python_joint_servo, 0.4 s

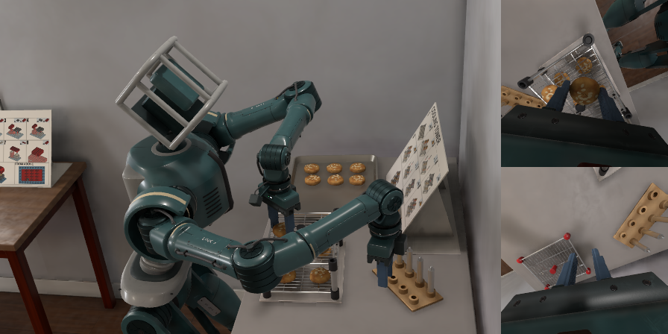R joints 98 38 -86 74 -86 100 -127, 551 -242 181, 0 0 -100, 28 96 0, 29. L joints 109 7 -90 110 -71 86 -33, 299 -51 176, 0 0 -100, -71 71 0, 53. Torso joints 363. Base. Camera 539 -1399 1127, -19 85 -49, 98 16 -11
right.servo_j([1.707, 0.659, -1.498, 1.296, -1.507, 1.753, -2.209])
right.gripper.move(0.029)
left.servo_j([1.911, 0.117, -1.576, 1.912, -1.242, 1.496, -0.576])
left.gripper.move(0.053)
torso.move(0.363)
base.move(0.000, 0.000, 0.000)

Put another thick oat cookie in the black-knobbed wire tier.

right.servo_j([1.707, 0.659, -1.497, 1.295, -1.506, 1.754, -2.210])
left.servo_j([1.867, 0.085, -1.650, 1.929, -1.313, 1.421, -0.544])
left.gripper.move(0.052)
